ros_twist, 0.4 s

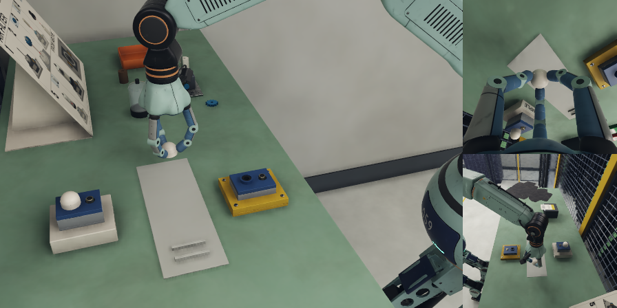R 586 -114 76, 1 0 -100, -50 87 -1, 26, tips 0 -22 146, 19 11 146, -17 10 146. Base. Camera 552 716 620, -9 -82 -57, -99 12 -1

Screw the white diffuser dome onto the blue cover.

twist: {linear: {x: -0.139, y: 0.080, z: 0.022}, angular: {x: 0.00, y: 0.00, z: 0.80}}
gripper: {position: 0.011}
thumb: {thumb_x: 0.000, thumb_y: 0.000, thumb_z: 0.000}
index: {index_x: 0.001, index_y: -0.003, index_z: -0.001}
middle: {middle_x: 0.000, middle_y: 0.000, middle_z: 0.000}
cmd_vel: {linear: {x: 0.000, y: 0.000}, angular: {z: 0.000}}
